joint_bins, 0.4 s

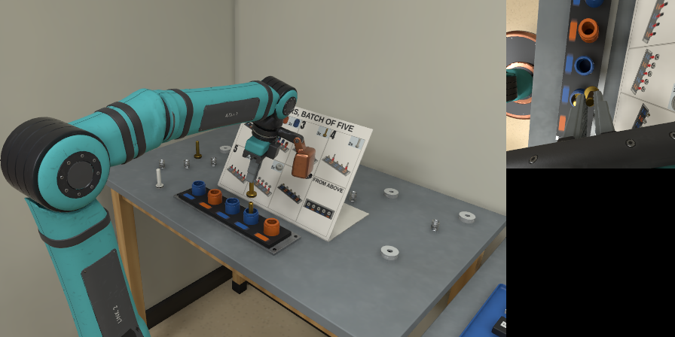R joints -29 -13 111 14 86 74, 425 265 134, -17 18 -97, 72 69 0, 11. Base. Camera 12 -708 664, 35 83 -43, 92 -39 1

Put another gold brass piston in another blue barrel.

115 124 135 131 122 138 14 128 128 128
